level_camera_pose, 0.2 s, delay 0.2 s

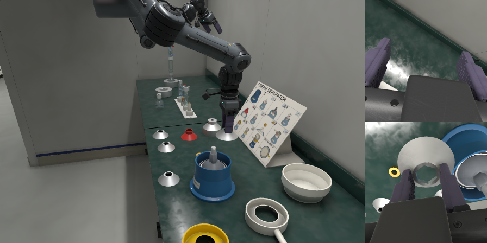R 169 438 913, 0 100 0, 10 0 -99, 37. L 197 141 1705, 54 75 37, 58 -2 -81, 94. Base. Camera 642, -1 41 91, 100 2 0
R542609478500600500510500401037 L549535676554575537558498419094 B500500500

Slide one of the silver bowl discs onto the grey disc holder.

R538602470500600500516500401034
